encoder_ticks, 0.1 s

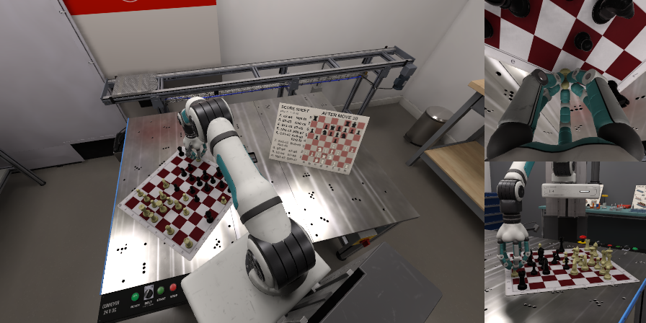R joints 7 66 65 0 49 -2, 726 -85 47, 0 0 -100, 100 -9 0, 20, tips 0 -17 147, 17 -6 147, 11 15 147, -11 15 147, -17 -6 147. Torso joints 762. Base. Camera 6 142 902, 50 -36 -79, -58 -81 0
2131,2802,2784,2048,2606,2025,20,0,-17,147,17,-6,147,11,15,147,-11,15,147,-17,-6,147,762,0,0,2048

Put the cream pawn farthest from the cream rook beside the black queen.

2131,2805,2784,2048,2601,2025,11,0,-11,147,12,-4,147,8,11,147,-7,10,147,-12,-4,147,762,0,0,2048
